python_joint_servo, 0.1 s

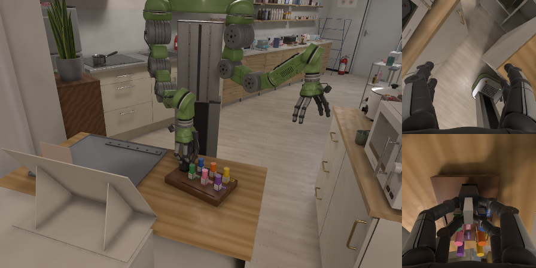R joints -22 5 43 60 137 129 8, 528 2 87, 6 8 -99, -86 52 -1, 28, tips 18 -22 146, 18 22 146, -18 7 144, -18 -3 144. L joints 45 -14 81 63 72 -161 143, 391 510 253, 15 15 -98, 46 -89 -6, 126, tips 18 74 147, 18 -74 147, -18 -74 147, -18 74 147. Torso joints 805. Base. Camera 1490 83 672, -90 -3 -43, -5 100 4
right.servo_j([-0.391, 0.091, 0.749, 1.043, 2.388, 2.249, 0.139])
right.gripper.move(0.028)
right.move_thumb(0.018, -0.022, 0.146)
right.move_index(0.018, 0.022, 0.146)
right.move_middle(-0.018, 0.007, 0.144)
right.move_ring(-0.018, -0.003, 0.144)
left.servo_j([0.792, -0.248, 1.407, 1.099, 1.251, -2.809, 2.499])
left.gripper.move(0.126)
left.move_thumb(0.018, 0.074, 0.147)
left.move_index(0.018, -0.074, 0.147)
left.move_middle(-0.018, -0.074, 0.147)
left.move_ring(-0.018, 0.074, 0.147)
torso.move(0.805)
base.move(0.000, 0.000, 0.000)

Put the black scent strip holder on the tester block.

right.servo_j([-0.390, 0.091, 0.733, 1.029, 2.419, 2.209, 0.163])
right.gripper.move(0.013)
right.move_thumb(0.018, -0.003, 0.139)
right.move_index(0.016, -0.004, 0.135)
right.move_middle(-0.018, -0.013, 0.134)
right.move_ring(-0.018, 0.016, 0.133)
left.servo_j([0.793, -0.249, 1.409, 1.098, 1.252, -2.810, 2.499])
